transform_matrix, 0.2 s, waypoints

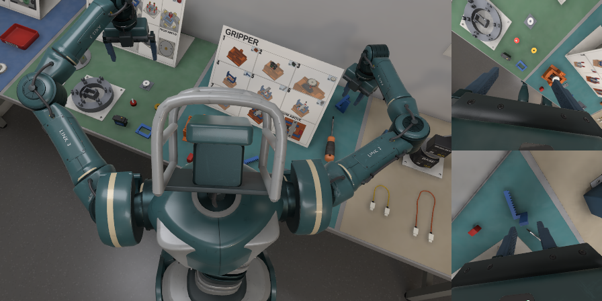R 490 -523 95, -1 -1 -100, -81 -59 1, 42. L 523 213 292, 0 0 -100, 0 -100 0, 110. Base. Camera -224 28 1040, 48 -7 -87, -8 -100 4
right matrix: 0.592 -0.806 -0.011 0.490 -0.806 -0.591 -0.009 -0.523 0.001 0.014 -1.000 0.095; gripper: 0.042
left matrix: 1.000 0.001 -0.001 0.523 0.001 -1.000 0.000 0.213 -0.001 0.000 -1.000 0.292; gripper: 0.110
base: 0.000 0.000 0.000

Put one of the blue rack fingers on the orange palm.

right matrix: 0.602 -0.798 -0.011 0.493 -0.798 -0.602 -0.009 -0.522 0.001 0.014 -1.000 0.088
